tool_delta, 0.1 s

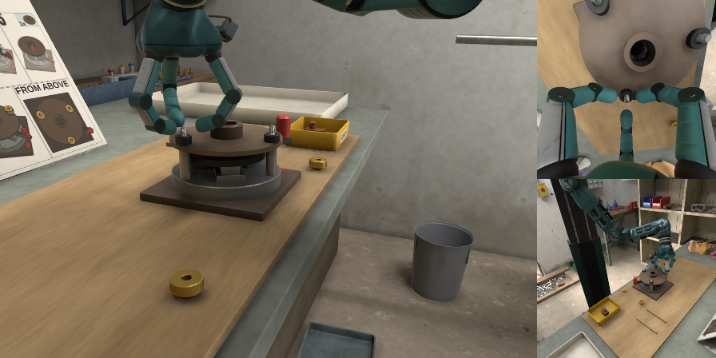R -103 134 546, 0 100 0, 44 0 -90, 31, tips 0 -24 136, 20 12 136, -20 12 136. Base. Camera 237, 1 34 94, 100 -2 0

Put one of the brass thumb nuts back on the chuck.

R499502478500500499501t500500500i501500500m500500500 B500500500
